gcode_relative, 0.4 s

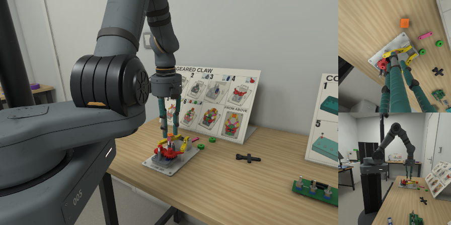R 256 401 90, 0 1 -100, 44 90 1, 31. Base. Camera 324 -262 399, -9 94 -34, 100 8 -4

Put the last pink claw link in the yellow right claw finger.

G91 G1 X30.9 Y31.1 Z10.6 A-0.3 B0.1 C-35.3 S36.1
